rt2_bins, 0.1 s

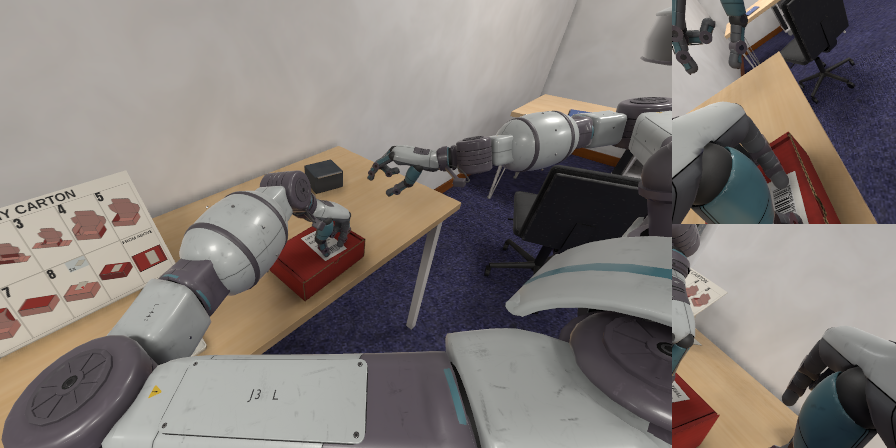R 675 -133 1011, 49 30 -82, 70 42 58, 30, tips 21 23 154, 22 93 155, 9 54 93. L 639 76 909, 0 -1 -100, -13 99 -1, 16, tips 21 -33 153, 23 -83 154, 9 -55 93. Base. Camera 144 453 1480, 62 -48 -62, -62 -78 -1

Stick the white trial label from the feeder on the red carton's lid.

0 128 128 128 128 128 128 189 128 128 128 128 128 128 128 128 128 128 128 135 128 128 128 204 128 132 128 128 124 128 128 128 128 128 128 128
